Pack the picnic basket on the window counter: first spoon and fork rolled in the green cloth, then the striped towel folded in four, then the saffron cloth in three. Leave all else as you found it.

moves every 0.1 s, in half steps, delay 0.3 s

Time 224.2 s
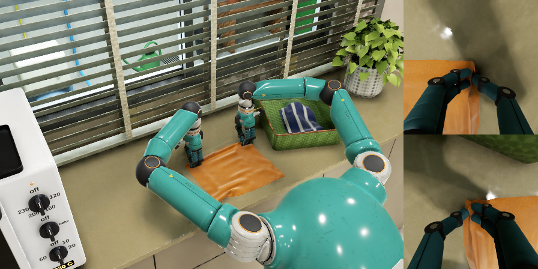C538 R540757570499600500550501413002t500488646i512508646m488507646e615695558 L491759540500600500450500587000t500510646i512493646m488493647e463704470

Ri500495500 L499510498t500493499i500505500
Rt500502499i500494500 Lt500493497i500504498m500505498
Rt500507497i500496498m500495498 L500510500t500487494i500508496m500509495
R502510499t500511495i500493496m500491496 Lt500483492i500511495m500512494
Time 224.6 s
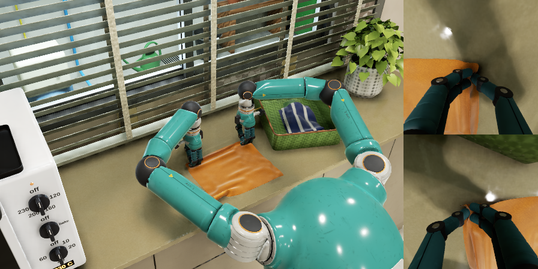C538 R540757570499600500550501413000t500490647i512506647m488504648e615695558 L491759540500600500450500587000t500509647i512495647m488495648e463704470

Rt500516493i500491495m500489495
R502508499t500516493m500489495 Lt500484493
hold
hold
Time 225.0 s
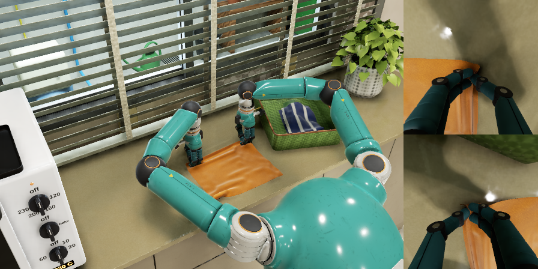C538 R540757570499600500550501413000t500490647i512504647m488503647e615695558 L491759540500600500450500587000t500508647i512496647m488495648e463704470

R503498498 L500498497497498500500
R502484496499498498500 L502486496
R502462496499496498500 L504462495500496500500i500510495
R504442495500496500500 L508440491500494500500
R507426492500494500500 L515424486500492500500
R509416493499492498500 L518418481499492498500e508454491
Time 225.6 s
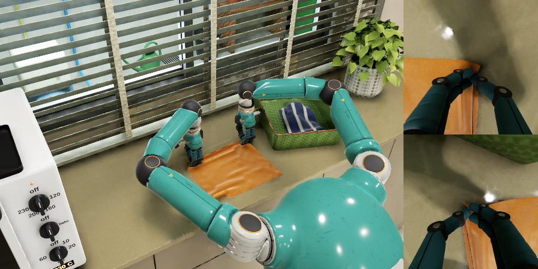C538 R540756569500600500550500414000t500491646i512504647m488503647e615694558 L491757539500600499450501586000t500507647i512496647m488496647e463703470

R511412494499492498500 L523412477499492498500
R511410491500490500500 L523410477500490500500
R511410494500488500500 L526410478500488500500
R509410498501486502500 L526412478500486500500e519446488
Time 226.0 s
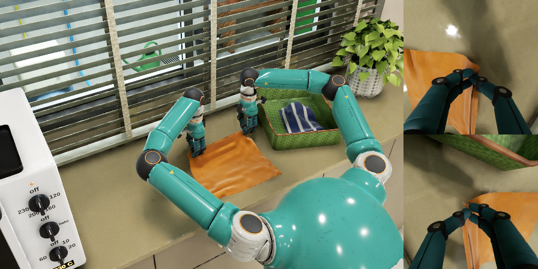C538 R542741568500600500554499416000t500491646i512504647m488503647e616688556 L494742536500600499445501584000t500507647i512496647m488495647e464696469

R505414506502482503500 L533412480503482498500e523436484
R503414513505476506500 L537412482508476497500e522444486
R499416521508470507500 L541416484509470495500e521454488
R495418526509468508500 L545418486509468495500e524456489
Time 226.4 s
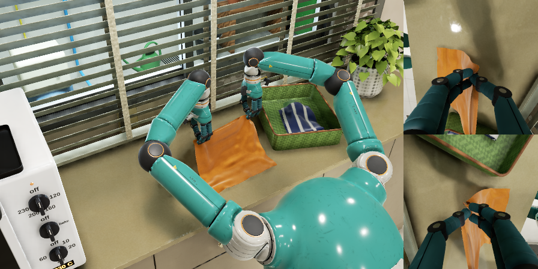C538 R544720567500600500562500421000t500491646i512504647m488503647e616680553 L499722532500600500438500578000t500507647i512496647m488496647e468685467

R495420529509466508500 L546418487510466497500
R495422529510466510500 L546420487512466496500
R492434526512466509500 L547434492508468494500
R488446524513466507500 L547446499504468495500
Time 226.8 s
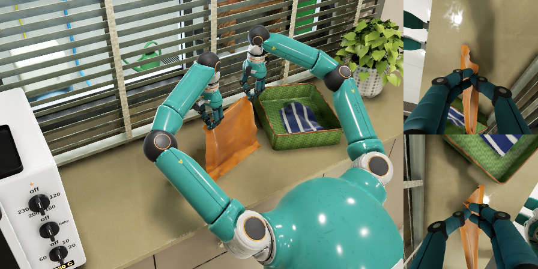C538 R544702571494600504577507436000t500491646i512505647m488503647e613674549 L508703528502600507422497563000t500507647i512496647m488496647e473674464

R487462525515468506500 L549460508501466494500
R487470525516468505500 L550470512499466493500e543472513
R486476524518468507500 L548476513498466491500
R484476522516468508500 L548476513498466491500
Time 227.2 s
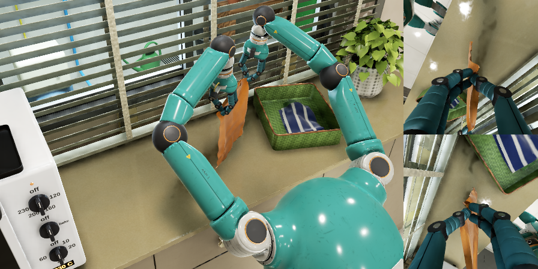C538 R542686577486599509590517459000t500491646i512505647m488503647e607669544 L518687527503599514409497541000t500506647i512496647m488496647e480666464

R484476522515468506500 L548476513498468494500
R484476522516468505500 L548474513498468494500
R487476523516468505500 L547476512499468493500
R487478520515470506500 L543478510499472493500
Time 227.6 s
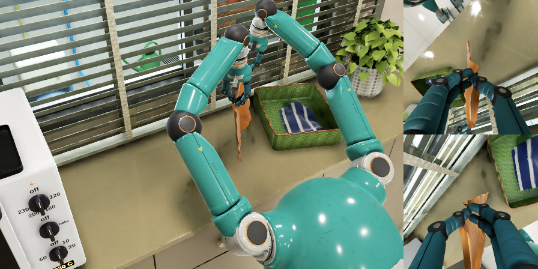C538 R539680583478596517596525485000t500492646i512505647m488503647e604667541 L529681529505599514401502516000t500506647i512496647m488496647e490660467

R489484516511478504500 L532484508499478496500
R493490511507486502500 L521490507499486498500
R496496505504494502500 L510496503499494498500
hold
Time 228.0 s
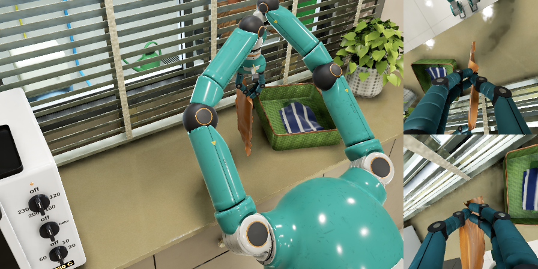C538 R535675587469593521595529511000t500492646i512505647m488503647e600666539 L540676532506599514401507492000t500506647i512496647m488496647e500657471

hold
R498500501
hold
hold
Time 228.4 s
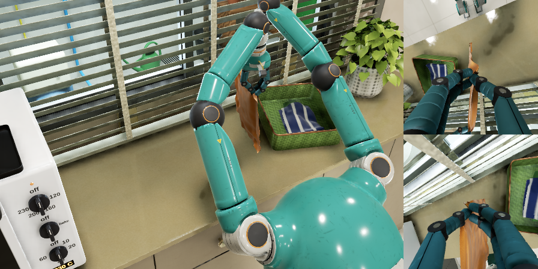C538 R534674589467592522594529518000t500492646i512505647m488503647e599666538 L542675533506599513401508485000t500506647i512496647m488496647e504656472

hold
hold
hold
B500499500
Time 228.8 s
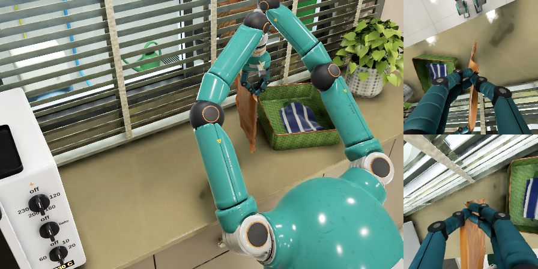C538 R534674589467592522594530518000t500492646i512505647m488503647e599666538 L542675533506599513401508486000t500506647i512496647m488496647e503656472

B500497500
B500493500
B500489500
B500485500
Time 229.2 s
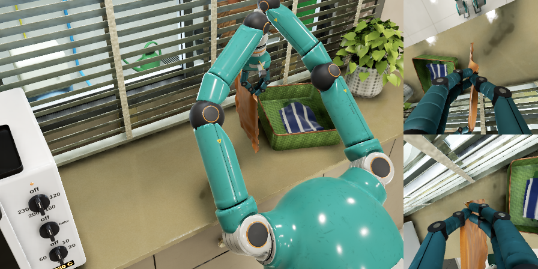C538 R534674589467592522594529518000t500492646i512505647m488503647e599666538 L542675533506599513401508486000t500506647i512496647m488496647e504656472

B500481500
B500478500
B500475500
B499472500
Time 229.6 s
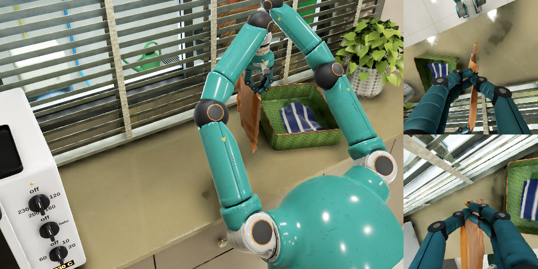C538 R538674591467592522594529518000t500492646i512505647m488503647e603666540 L546675535506599513401508486000t500506647i512496647m488496647e507656474

B499469500
B500467500
B500465500
B500464500
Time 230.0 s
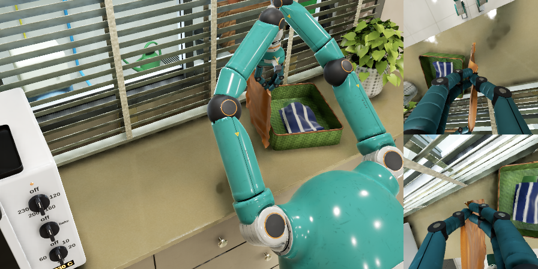C538 R547674596467592522594529518000t500492646i512505647m488503647e612666546 L556675540506599513401508486000t500506647i512496647m488496647e517656479

B500463500
B499463500
B499463500
B500463500
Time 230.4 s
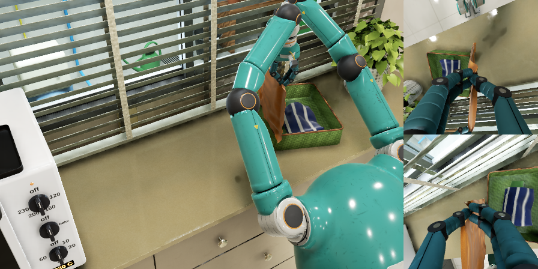C538 R561674604467592522594529518000t500492646i512505647m488503647e626666553 L569675548506599513401508486000t500506647i512496647m488496647e530656487

B500463500
B500465500
B500467500
L499498498 B499468500
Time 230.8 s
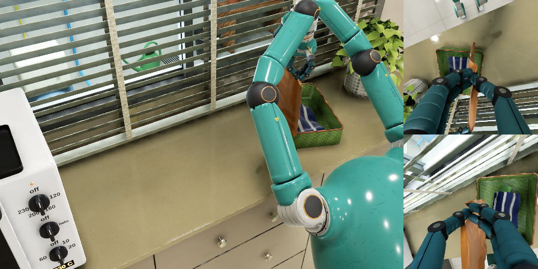C538 R575673612467592522594530518000t500492646i512505647m488503647e640666561 L584675556506599513401508486000t500506647i512496647m488496647e544656495

B499471500
B500474500
B500477500
B500480500
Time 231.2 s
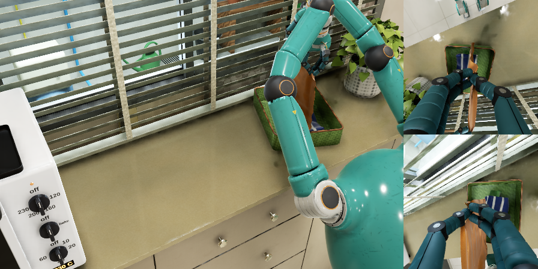C538 R588674620467592522594530518000t500492646i512505647m488503647e653666569 L596675564506599513401508486000t500506647i512496647m488496647e558656503

B500484500
B500488500
B500491500
hold
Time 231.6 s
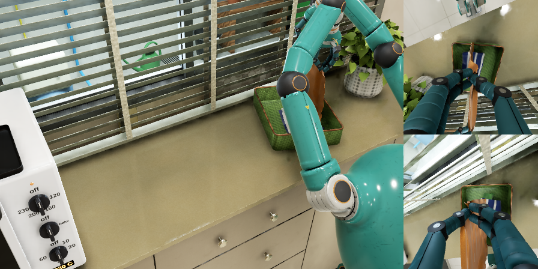C538 R597674625467592522594530518000t500492646i512505647m488503647e662666574 L606674569506599513401508486000t500506647i512496647m488496647e567656508

hold
hold
hold
hold
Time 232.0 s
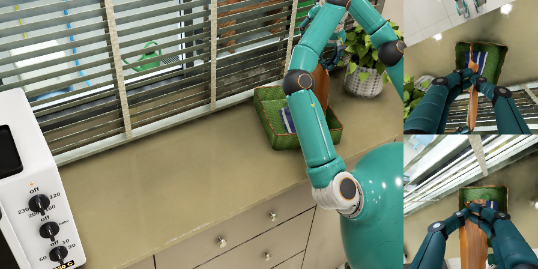C538 R601674627467592522594530518000t500492646i512505647m488503647e666666576 L609674571506599513401508486000t500506647i512496647m488496647e570656510

hold
R500500500
hold
hold
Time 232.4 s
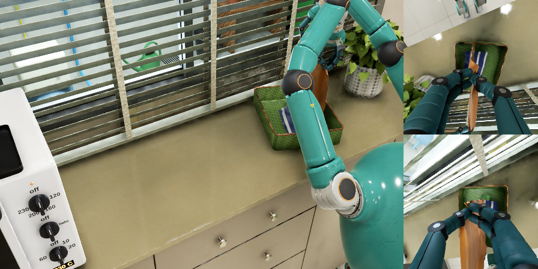C538 R601674627467592522594530518000t500492646i512505647m488503647e665666576 L609674571506599513401508486000t500506647i512496647m488496647e570656510

hold
hold
hold
hold
